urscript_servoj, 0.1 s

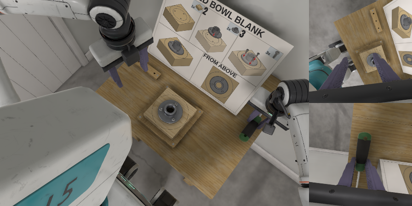R joints 93 31 -90 76 -88 92 -135, 553 -188 845, 0 0 -100, 0 100 0, 27. L joints 149 36 -117 106 137 -91 134, 358 159 1059, 0 0 -100, 97 -25 0, 70. Torso joints 256. Base. Camera 196 -101 1641, 23 25 -94, 65 -76 -5
servoj([1.6151, 0.5452, -1.5673, 1.3208, -1.5389, 1.6028, -2.3636]) # right
rq_move(201) # right
servoj([2.5981, 0.6272, -2.0401, 1.8531, 2.3849, -1.5851, 2.3432]) # left
rq_move(115) # left
set_torso([0.256])
set_base([0.000, 0.000, 0.0000])

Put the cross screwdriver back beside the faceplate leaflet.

servoj([1.6040, 0.5450, -1.5703, 1.3228, -1.5439, 1.5926, -2.3604]) # right
rq_move(220) # right
set_base([0.000, 0.000, 0.0003])
